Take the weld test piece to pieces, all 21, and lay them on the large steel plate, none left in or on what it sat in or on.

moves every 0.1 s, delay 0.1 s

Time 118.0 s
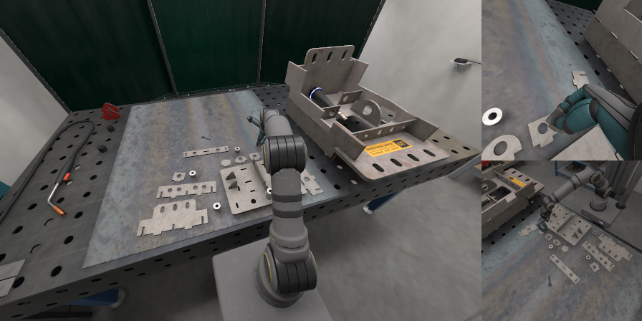C547 R523636412459591492563534570001t513531604i517545605m503545605e525565320

R472519526494535509500
R480525518496528508500
R490527510498520506500
R502524505
R509520504t501509497i500493497m500496498
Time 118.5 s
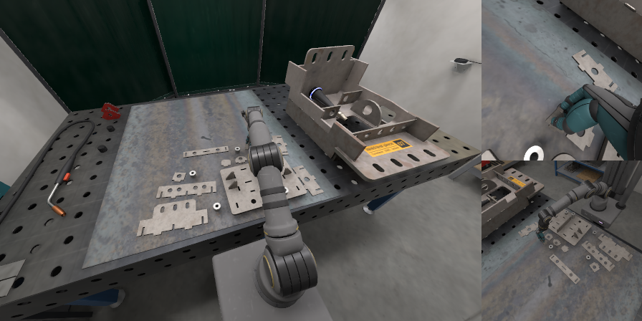C547 R512644423448585507582548530001t513531604i517545605m503545605e519581331

R509513503t500503499i500498499m500499499
R504509500t500499500i500501500m500501500
R499506499500500500500t499498500m500502500
Rt499498500i500501500m500502500
Rt500499500i500501500m500503500
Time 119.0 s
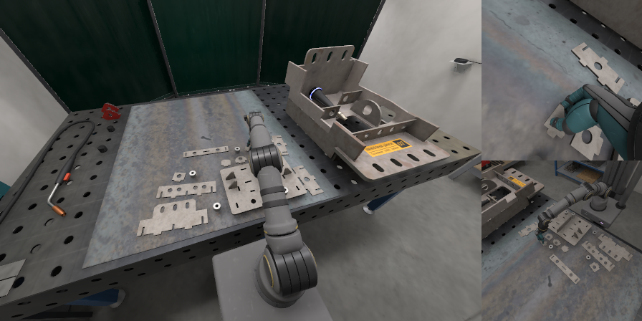C547 R514650424447584509583549527007t513528604i517548606m503546605e519584333

R500500500t500496500i500506499m500507500
Rt500495500i500507499m500507500
Rt500495500i500507499
Rt500499500i501502500
R501499500t500502500
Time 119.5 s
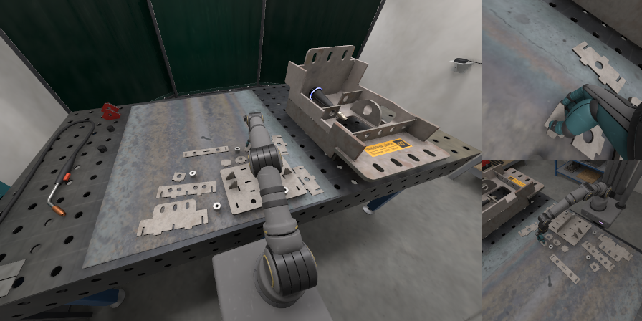C547 R514651424447584509583549527018t513523604i517555605m503553605e519584332

R501499500t500502500
hold
hold
R511499502501500497500
R521498505502500493500
R525492507503500490500
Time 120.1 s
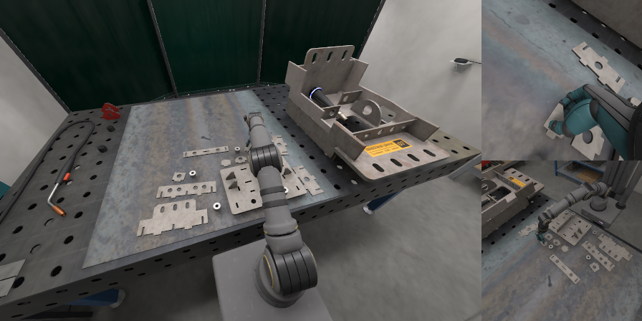C547 R515650424448585509583548527018t513524604i518555605m503554605e519584332

R519483505503499489500t500499500i500501500m500502500
R509465499501490490500
R498451490498479490500
R488449475495470489500t500499500
R481459460494465487500
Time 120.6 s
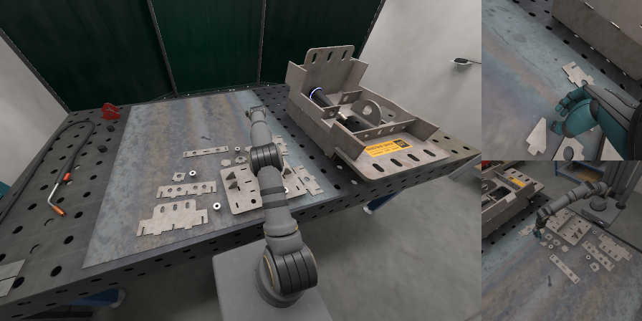C547 R522640424460592506586535538020t513524604i518556605m503556605e519580330

R477475449494463486500
R476488444495462485500
R476497442497462485500
R476499441499462484500
R476499441500462484500
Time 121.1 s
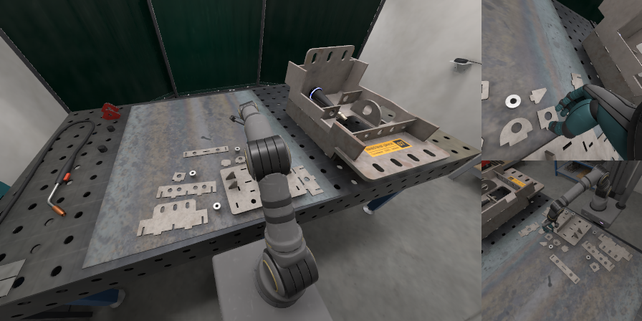C547 R513629403485597484559522578020t513523604i518556605m503556605e516560312

R475499440502462484500
R474501439503463484500
R473502436505463485500
R473504435507464486500
R475505435508465487500
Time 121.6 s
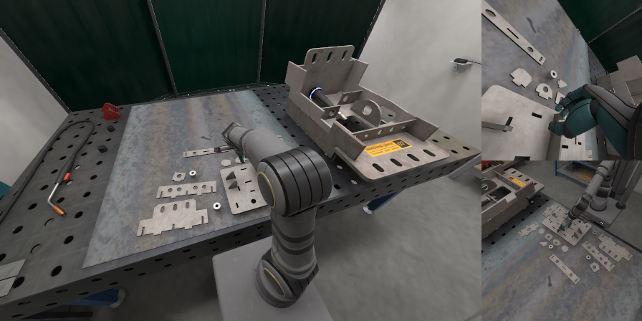C547 R503629376519598490510509599021t513523604i518556605m503556605e522548288

R479510446507472490500
R485513461505480493500
R491511480
R496506492500496499500
hold
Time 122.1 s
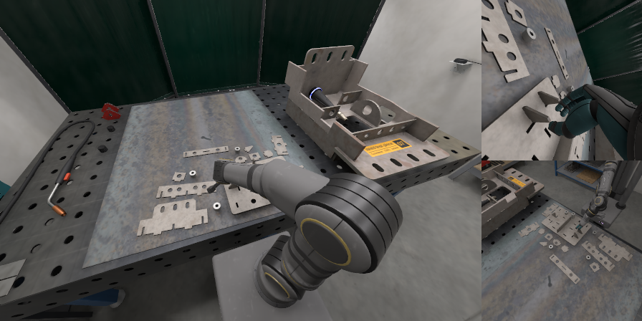C547 R495633355533594510471500596021t513523604i518556605m503556605e532546274

hold
hold
hold
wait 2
R500501502
hold
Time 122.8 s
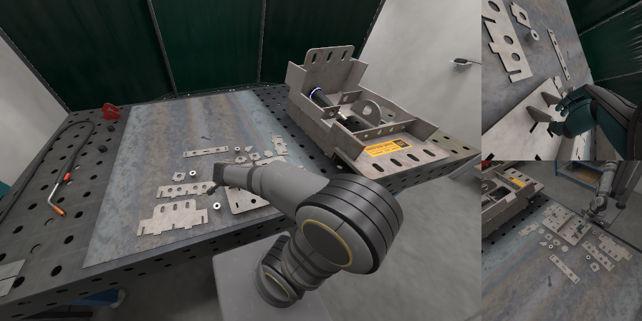C547 R494633354533594510470500595021t513523604i518556605m503556605e532546274

hold
hold
hold
R499509501
R497518501
R497525502
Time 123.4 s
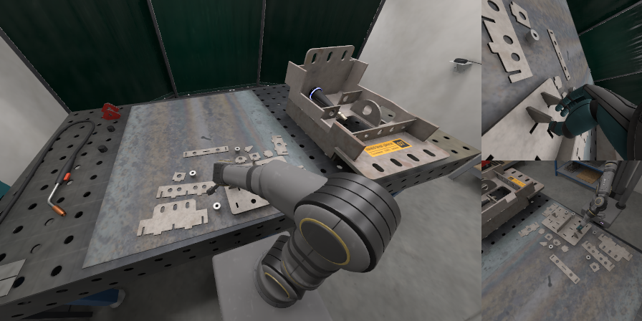C547 R494634354533594510470500595021t513523604i518556605m503556605e532546275

R499523502
R500515501
R501507500
hold
Rt500502500i500498500m500498500
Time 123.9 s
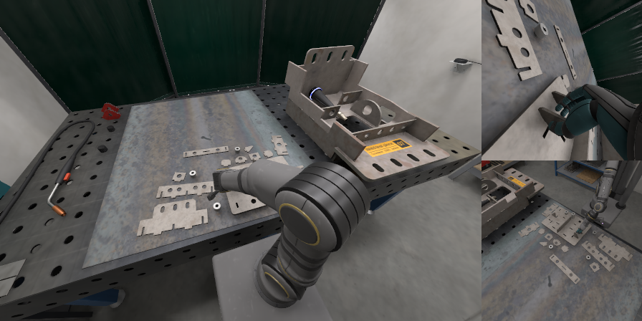C547 R493643355533594510470500595021t513523604i518556605m503556605e527547279

Rt500505500i500496500m500495500
hold
Rt500504500i500496500m500495500
Rt500504500i500496500m500495500
Rt500504500i500496500m500495500
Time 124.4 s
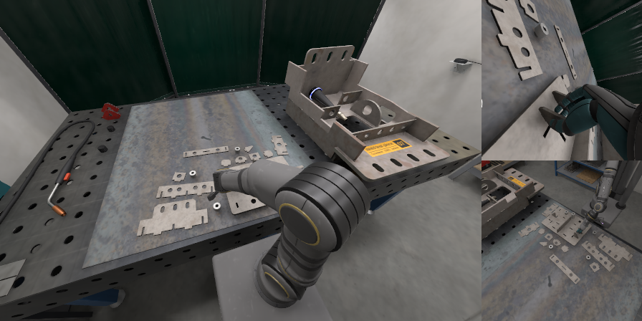C547 R494643354533594510470500595012t513528604i518552605m503551605e527547279

R500500501t500504500i500496500m500495500
Rt500504500i500495500m500495500
R500499501t500499500i500495500m501500500
R500496501i500495500
R500492501500501500500t500506498i499498499m500497499
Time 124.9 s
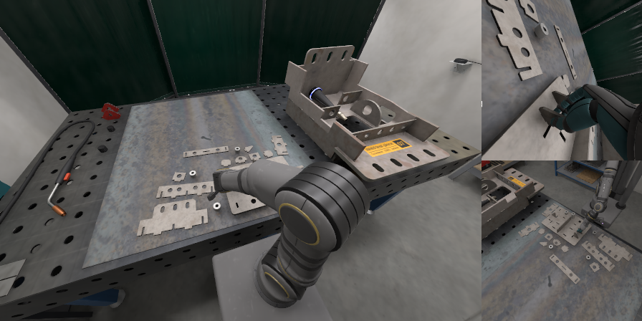C547 R493643355533594510470500595004t513530605i518546606m503546606e527547280

R501485500t501513496i499496497m500495498
R501481500t501517494i499493496m500494497
R501484500
Rt501514495
hold
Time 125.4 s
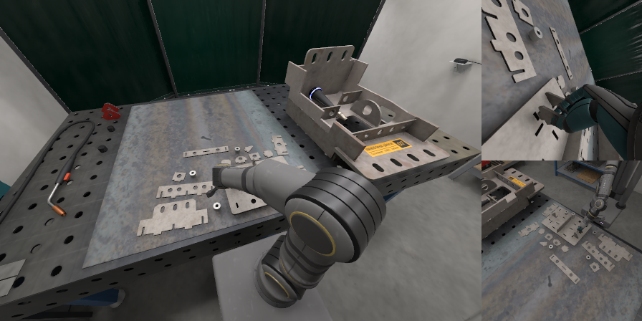C547 R494637354533594510471500596001t513532604i518546605m503545605e530546277

hold
R497485503498501499500
R490471508495503498500
R473463523489507497500
R455468537483510496500
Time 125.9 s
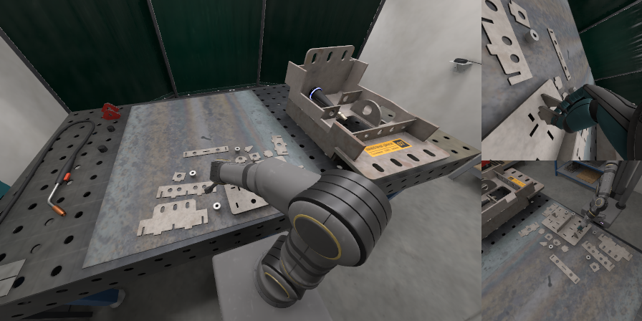C547 R492632355534594507472502596001t513532604i518546605m503545605e530546276

R441485548479512496500
R438505550479512497500
R447532543479512498500
R459552534481511499500
R476557521485509500500
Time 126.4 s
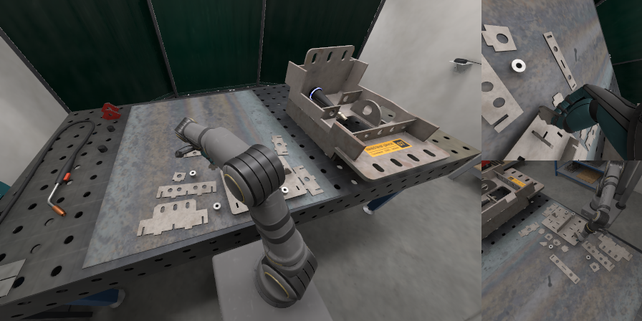C547 R470628372538589473490533594001t513532604i518546605m503545605e505558301

R489549513490507500500
R498536511
R500526513t500511496i499493497m500496498
R501517510t500504499i500497499m500498499
R501511503t501499500i500501500m500499499
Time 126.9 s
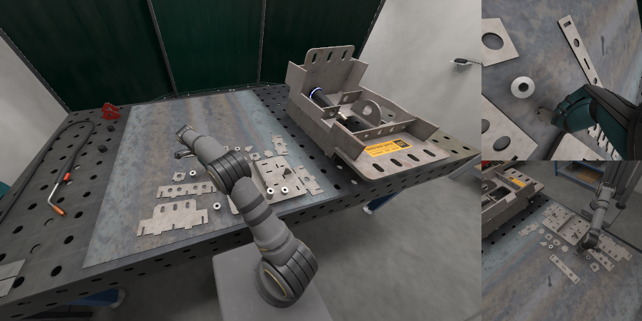C547 R463649380535583456499547588002t512532604i518546605m503547606e494578317

Rt502498500i500501500m500499499
Rt502498500i500502500m500499499
R501500500t502498500i500502500m500500499
Rt502496500i500505500m501504499
Rt502495500i500505500m501506498
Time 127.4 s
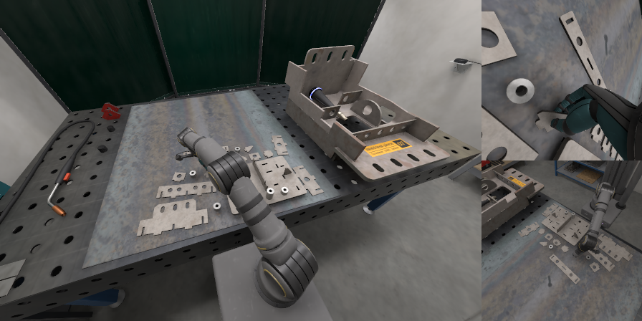C547 R463651380535583456499547588008t512528604i518549605m503550606e494577317

Rt501495500
Rt500498500i500504500m500504499
hold
R501499500t500501500i500504500
Rm500499500
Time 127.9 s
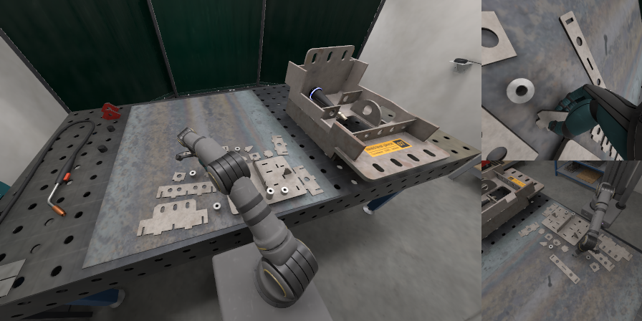C547 R463651380535583457499547588019t513523604i518553605m504557605e494577317

Ri500503501m500498501
Rm500497501
R501500500
Rm500497500
hold
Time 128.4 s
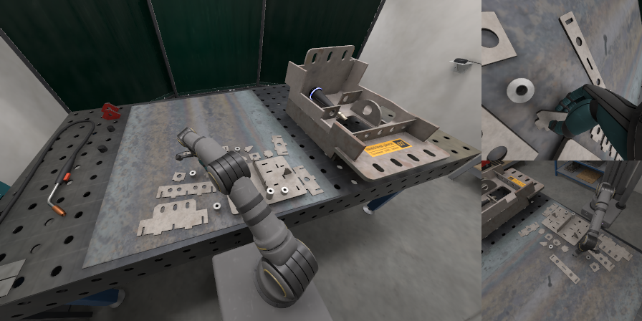C547 R463651380535583457499547588018t513524604i518554605m504555606e494577317

R501500505501500500500
R501499514504500500500
R501496522508500500500m499500499
R500490524511500500500
R502477516512498501500t500499500i500501500m500503500
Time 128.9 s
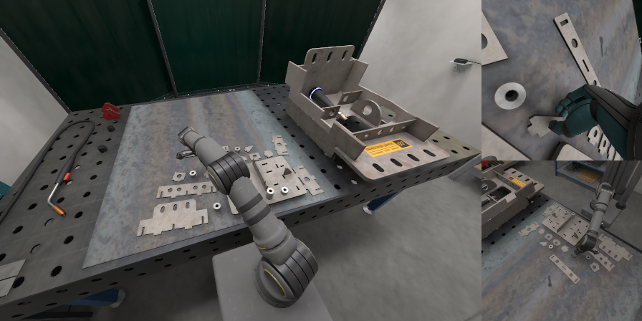C547 R463650385535585461499541591018t513524604i518556606m503553605e494579317

R507458504512495501500
R517448489513492502500
R531451475515489503500i500499500
R545465464517487504500
R555482455517486504500
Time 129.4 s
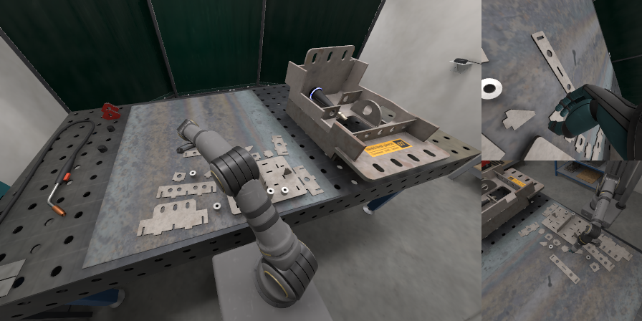C547 R468634385536592481491524597020t513523604i518556606m503556605e500564307

R555498454515486504500
R544510461511489503500
R530515473506493503500
R515512486503497501500
hold
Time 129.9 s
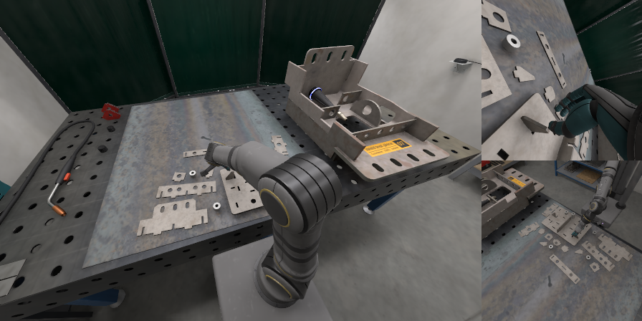C547 R489633368530595509471500596020t513523604i518555606m503556605e523547283

hold
R500500501499500500500
hold
hold
hold
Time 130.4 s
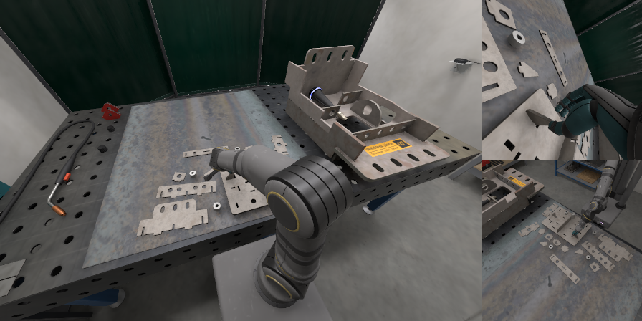C547 R490634367530595509471500596020t513523604i518555606m503556605e524547283

R501509500
R502517499
R501524499
R501522499
R500515499
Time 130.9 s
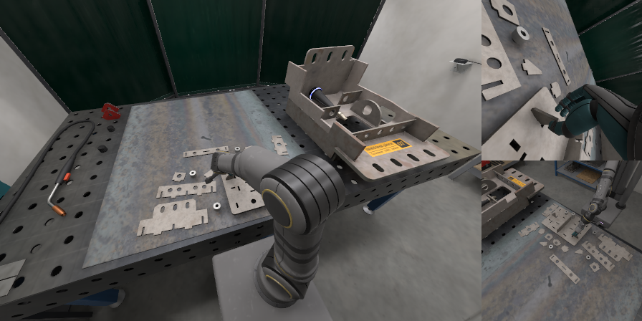C547 R490640367530595509471500596020t513523604i518555606m503556605e520548285

R500507500
hold
Rt500502500i500496500m500497500
Rt500504500i500494500m500495500
Ri500494500m500495500
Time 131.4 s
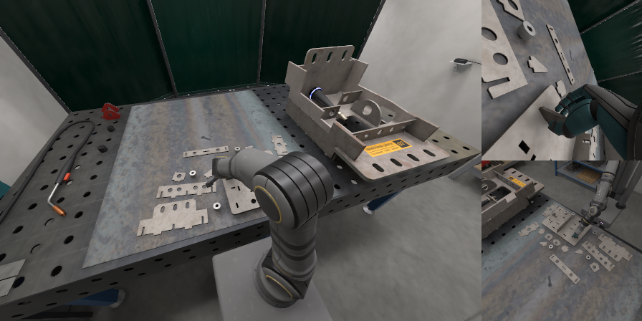C547 R490643367530595509471500596019t513524604i518555606m503555605e519548286

Rt500504500i500494500m500495500
Rt500504500i500494500m500495500
Ri500493500m500494500
Rt499504500m500494499
Rt499500500i500497499m500496500
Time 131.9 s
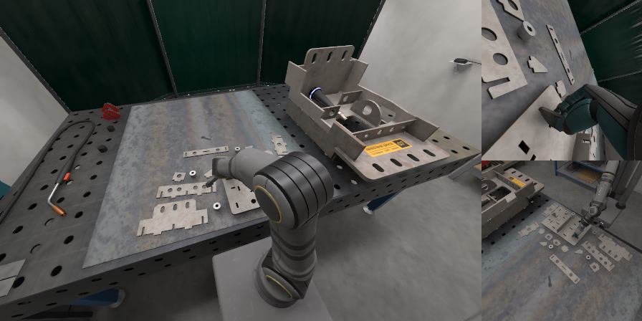C547 R490642367530595509471500596005t513529604i518546606m503547606e519548286

Rt500505498i500495498m500499499
Rt501511496i499492497m500499498
R501499500t502515495i499491496m500498498
R501496500
R501492500i499490496m500496499
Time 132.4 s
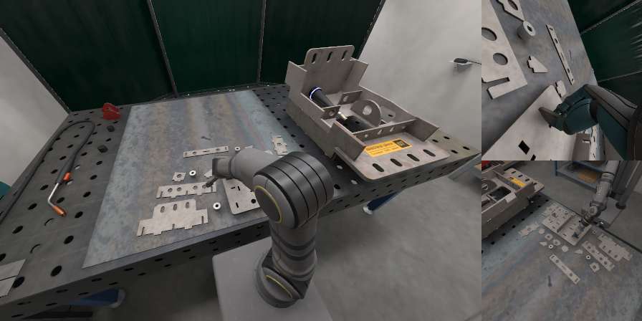C547 R490642367530595509471500596002t513530604i518544606m503545605e519548286

R500485500
R500481500
R501484501
R501492501
hold
